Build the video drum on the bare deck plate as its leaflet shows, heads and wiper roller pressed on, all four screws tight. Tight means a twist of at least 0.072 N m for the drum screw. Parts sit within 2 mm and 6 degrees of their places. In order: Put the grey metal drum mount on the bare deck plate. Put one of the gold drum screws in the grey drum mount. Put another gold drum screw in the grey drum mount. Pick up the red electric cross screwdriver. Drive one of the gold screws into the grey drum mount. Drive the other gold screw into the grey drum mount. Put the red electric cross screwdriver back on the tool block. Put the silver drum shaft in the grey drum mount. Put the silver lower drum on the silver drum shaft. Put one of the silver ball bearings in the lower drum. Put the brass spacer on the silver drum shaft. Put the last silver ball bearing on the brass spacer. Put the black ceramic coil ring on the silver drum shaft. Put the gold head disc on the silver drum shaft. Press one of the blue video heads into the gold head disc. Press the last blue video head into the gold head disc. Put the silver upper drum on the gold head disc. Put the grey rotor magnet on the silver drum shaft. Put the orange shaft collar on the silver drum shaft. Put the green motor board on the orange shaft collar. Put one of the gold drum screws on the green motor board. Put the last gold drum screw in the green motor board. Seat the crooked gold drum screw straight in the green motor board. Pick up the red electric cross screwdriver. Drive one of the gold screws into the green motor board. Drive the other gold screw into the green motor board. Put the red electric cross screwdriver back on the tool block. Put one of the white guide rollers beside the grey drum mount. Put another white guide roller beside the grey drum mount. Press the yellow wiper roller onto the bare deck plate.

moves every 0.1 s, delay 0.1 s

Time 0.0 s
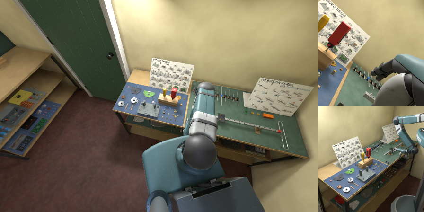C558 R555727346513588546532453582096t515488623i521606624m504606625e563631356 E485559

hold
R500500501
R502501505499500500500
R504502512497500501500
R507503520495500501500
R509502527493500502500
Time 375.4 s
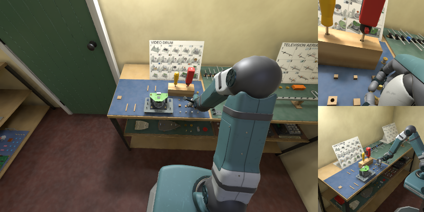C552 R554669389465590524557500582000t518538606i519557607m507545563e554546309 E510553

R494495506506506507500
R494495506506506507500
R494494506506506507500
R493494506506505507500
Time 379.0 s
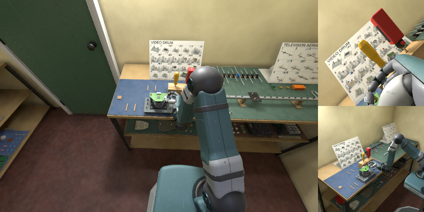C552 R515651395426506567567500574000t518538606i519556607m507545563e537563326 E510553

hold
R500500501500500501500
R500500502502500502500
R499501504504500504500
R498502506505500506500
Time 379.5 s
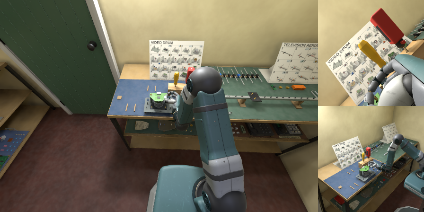C552 R515651396426502567567500574000t518538606i519556607m507545563e536566327 E510553

R498503505505500506500
R499502503504500504500
R500502502503500503500
R500502501
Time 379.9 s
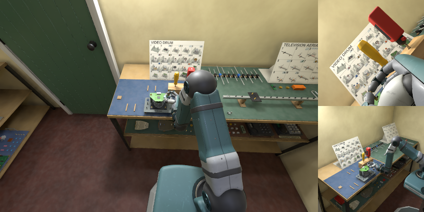C552 R514652398426493567567500574000t518538606i519556607m507545563e536571330 E510553

R500502501
hold
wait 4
R500501500
R500502499
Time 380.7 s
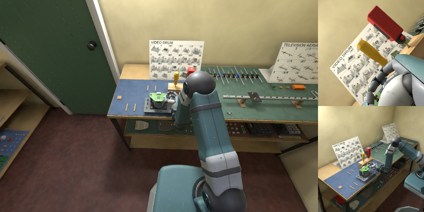C552 R514652398426493567567500574000t518538606i519556607m507545563e535572331 E510553

hold
R500500500
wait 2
R500501500
hold
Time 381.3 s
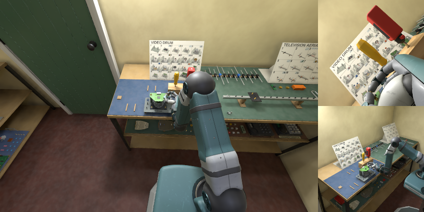C552 R514653398426493567567500574000t518538606i519556607m507545563e535572331 E510553

R500501500
R500501500
hold
hold
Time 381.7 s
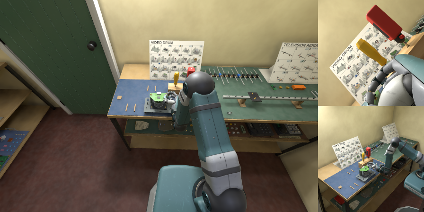C552 R514653398426493567567500574000t518538606i519556607m507545563e535572331 E510553

hold
R501501499
hold
hold
hold
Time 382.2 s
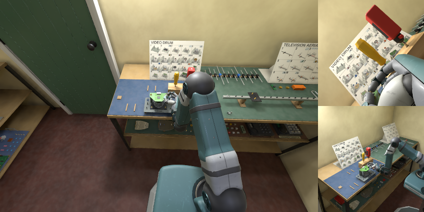C552 R514654398426493567567500574000t518538606i519556607m507545563e535573331 E510553

hold
Rt500501500i500498499
Rt501500500i500499500
Rt500498500i500502500
Rt500495501i500505500
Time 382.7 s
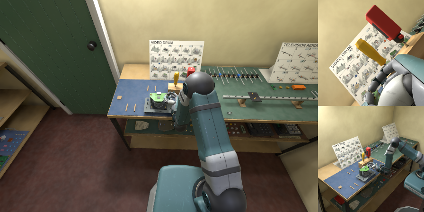C552 R514653398426493567567500574000t519537606i519557608m507545563e535573331 E510553

Rt500495500
Ri499504500m500499504
Rt499498500m500500506
Rm500500506
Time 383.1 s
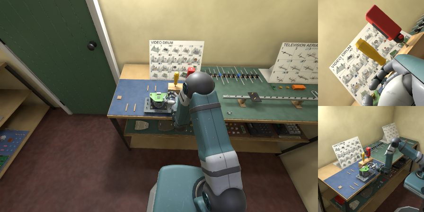C552 R514653398426493567567500574006t518532606i518562608m507544567e535573331 E510553

Rm500500506
Rm500499505
R500499500
R500498500
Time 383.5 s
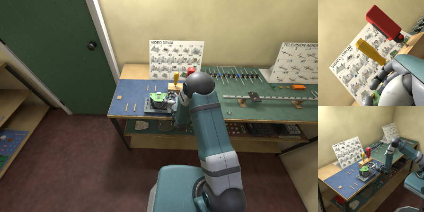C552 R514653398426493567567500574006t518532606i518563608m507543573e535572331 E510553

R500496500
R500494500
R500493500
R500492499
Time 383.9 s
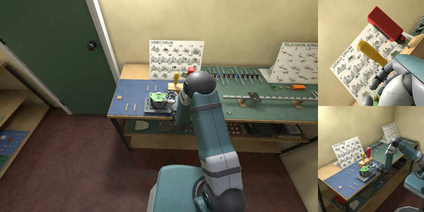C552 R514651398426493567567500574006t518532606i518563608m507543573e536570330 E510553

R500493499
R500496500
Rm500500501
hold
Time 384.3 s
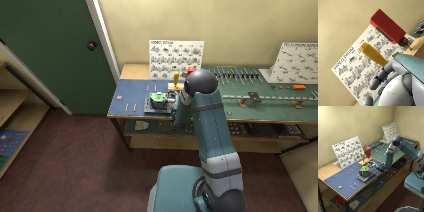C552 R514649398426493567567500574006t517532606i518563608m507543574e536569329 E510553

hold
R501494500496500496500
R502489499493501492500
R503486498491501489500
R503486500489500488500
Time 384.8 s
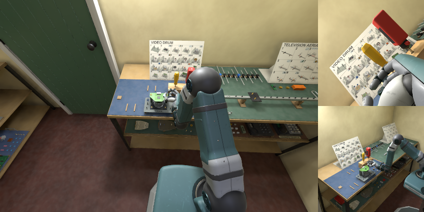C552 R515647397426503567567500574006t517532607i518563608m507543574e537560323 E510553

R503487500487500487500
R503487500487499486500
R504486501487498485500
R504486501488498485500
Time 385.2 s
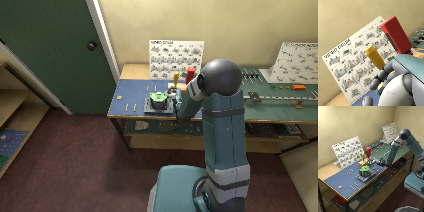C552 R516642398429529564567500574006t517532607i518563608m507543574e541546309 E510553

R505487501488497486500
R506487501488497486500
R506487502488496486500
R506487502489495485500
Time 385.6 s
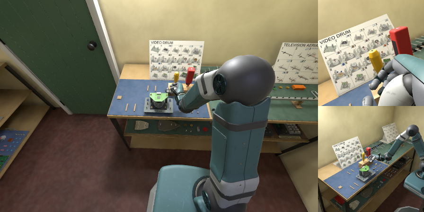C552 R518637397435554554563500577006t517532607i518563608m507543574e544538297 E510553

R506488503489494485500
R507489503489493486500
R507489503490493486500
R508489503491492486500
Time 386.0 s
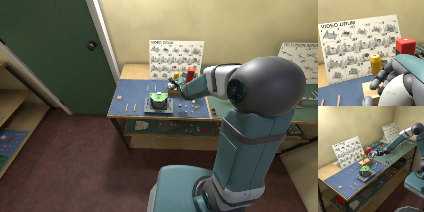C552 R521633398444574538556500583006t517532607i518563608m507543574e545535290 E510553

R508489503492491486500
R508489504493490486500
R509489504493489486500
R509490504494489487500
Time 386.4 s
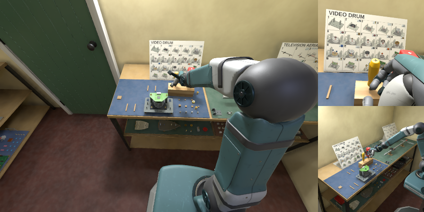C552 R525629399457588521544500590006t517532607i518563608m507543574e546534289 E510553

R510491503495489487500
R510491503496488487500
R510491504496488488500
R510491504497488488500
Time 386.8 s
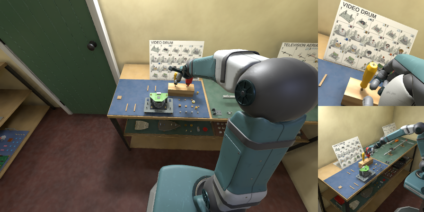C552 R530625400472596508527500596006t517532607i518563608m507543574e547534290 E510553

R511492504498487488500
R512492503498488489500
R513492503499490491500
R512493503500493493500
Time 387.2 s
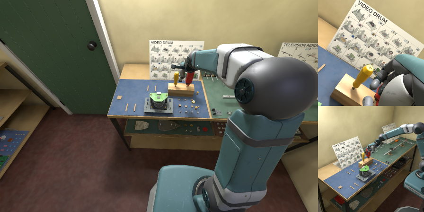C552 R535622401488599501510500600006t517532607i518563608m507543574e548534291 E510553

R507495502500496496500
hold
R501500500
hold
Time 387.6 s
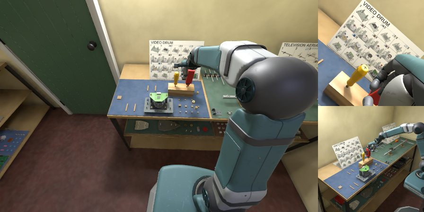C552 R538621401493600500505500600006t517532607i518563608m507543574e548535291 E510553

hold
Rt501497504i499505506m499500504
Rt500485514i497517516m498505522
Rt500471518i499532517m497527543
Rt499463511i502534508m499552544
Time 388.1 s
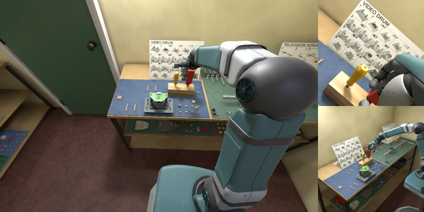C552 R538621401493600500505500600034t518517621i516584624m505547599e548535291 E510553

Rt499472503i504519501m500552527
Rt498485498i502508499m500534507
Rt498494499i503504499m500518500
hold
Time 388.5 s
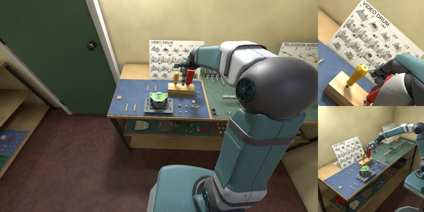C552 R538621401493600500505500600096t516489623i520604625m504601626e548535291 E510553

hold
hold
R504497505t500514502i500491501m500491500
R509493511500502500500t500517502i500488501m500489500
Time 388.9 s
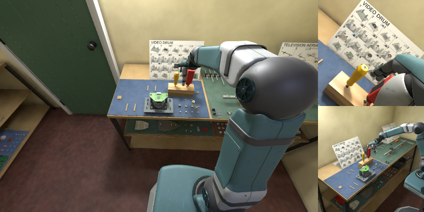C552 R539620402493600500505500600096t515491624i521601626m504604626e548535291 E510553

R515492518500503500500t500514501m500489500
R520492522500504500500t500502499i500496498m500490499
R524491527500504500500t500502500i500501499m500495500
R526491529500505500500t500501500i500498500m500496500
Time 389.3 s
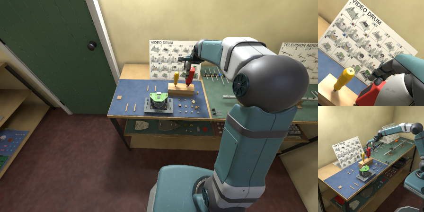C552 R546616411493600500510500599073t515503624i521591626m504590625e550538298 E510553

R524492527500504500500t500504500i500499500m499500500
R521494523500503500500t500511500i500494500m500498500
R515496517501502500500t500502500i500499500
R511498511501502500500t500497500i500499500m500499500
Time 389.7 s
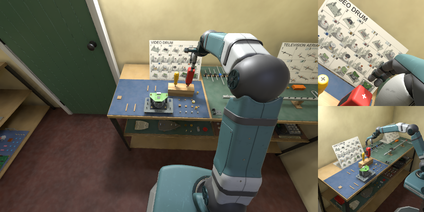C552 R555614421493600500515501599062t515511625i521588626m504588625e552543305 E510553

R506498505
hold
hold
hold
R499505500
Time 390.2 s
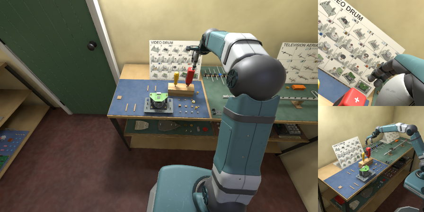C552 R556613422493600501516500599068t515505625i521588626m504588625e553543306 E510553

R498511501
R498517503500499500500
R498520504
R498523502
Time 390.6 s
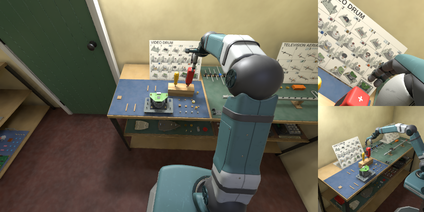C552 R556619423493600501516500599068t515505625i521588626m504588625e553545309 E510553

R499525500
R500525499
R500523500
R500517500
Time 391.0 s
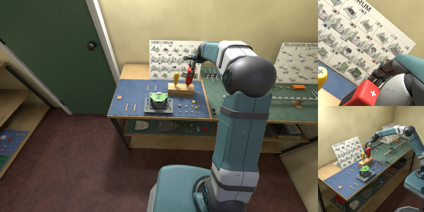C552 R555629424493600501515500599068t515505625i521588626m504588625e553547311 E510553

R500509500
R500504500
hold
hold
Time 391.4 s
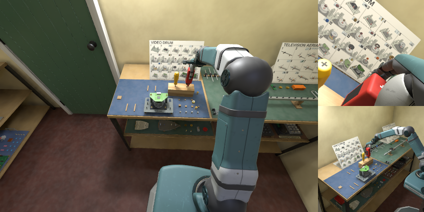C552 R555633424493600501515500599068t515505625i521588626m504588625e553548312 E510553

Rt500504500i500497500m500495500
hold
Ri500497500m500495500
Rt500503500i500496500m500495500
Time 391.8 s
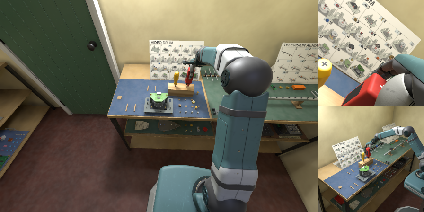C552 R555633424493600501515500599061t515509625i521585626m504583625e553548312 E510553

Rt500503500m500495500
Rt500504500i500496500m500495500
Ri500496500m500495500
Rt500504500i500495500m500495500
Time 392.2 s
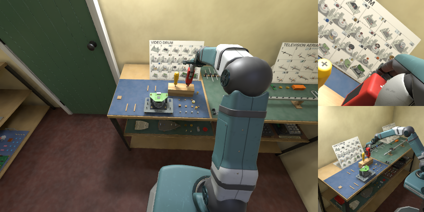C552 R555633424493600501515500599051t515512625i521581626m504577625e553548312 E510553

Rt500504500i500495500m500495500
Rt500504500i500495500m500495500
Rt500504500i500494500m500495500
Rt500505500i500494500m500495500
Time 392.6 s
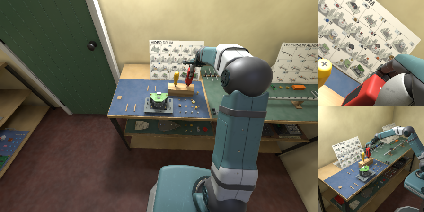C552 R555633424493600501515500599042t515516625i521574626m504572626e553548312 E510553

Rt500500499i500494500m500500499
Ri500494500m500501500
Rt500507499i500496499m500497499
Rt501519497i500491497m500493498
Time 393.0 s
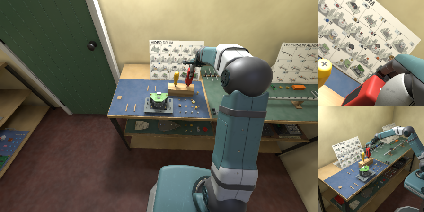C552 R555633424493600501515500599040t515515624i521569626m504571625e553548312 E510553

Rt502529494i500485495m500490497
Rt502530493i499483495m500490497
Ri499482495
hold
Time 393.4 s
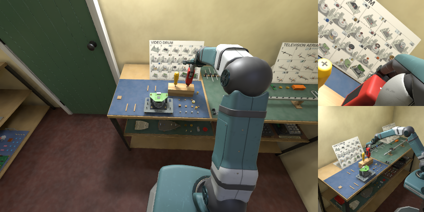C552 R555633424493600501515500599036t515518624i521569625m504570625e553548312 E510553

hold
Rm501490497
hold
R500499500
R500495500
R500489500
R500478500
R500469500
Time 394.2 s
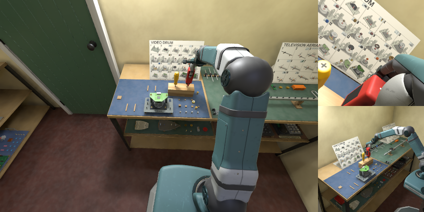C552 R555630423493600501515500599036t515518625i521569625m504570625e553547311 E510553

R501459500
R499455498
R489458492500498500500
R478464485500496500500
